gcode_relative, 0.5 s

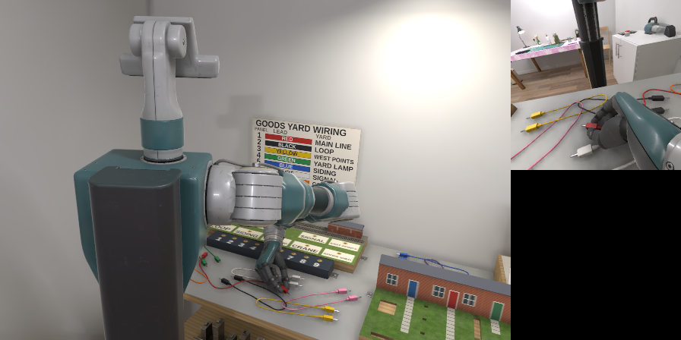R 368 -240 13, -51 -49 -71, -69 73 0, 0, tips 16 36 124, 16 58 126, 7 44 67, -10 40 59, -21 39 53. Camera -616 -199 675, 95 4 -30, 5 -100 2

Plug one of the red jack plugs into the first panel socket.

G91 G1 X16.5 Y12.9 Z57.3 A6.8 B-6.7 C-0.3 S0.0
M100 (thumb) 0.0 1.0 0.0
M100 (index) 0.0 -1.0 -1.0
M100 (middle) 0.1 1.2 -3.5
M100 (ring) -0.9 1.6 -1.5
M100 (little) -0.2 1.0 -0.7
